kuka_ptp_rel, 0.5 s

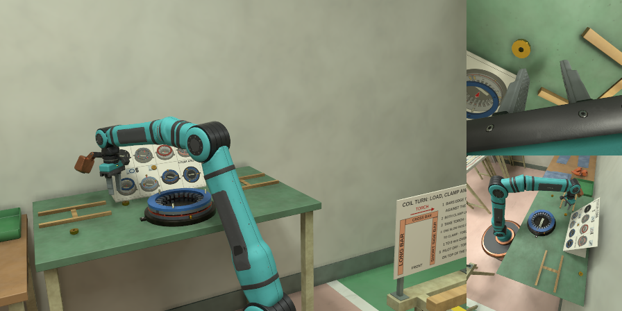R joints -17 18 81 0 81 -19, 802 225 78, 0 -1 -100, -59 81 0, 43. Base. Camera -961 764 641, 82 -52 -24, -55 -84 -5

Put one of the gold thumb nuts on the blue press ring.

PTP_REL {A1 1.58, A2 -0.25, A3 1.38, A4 0.12, A5 -1.20, A6 -8.92}
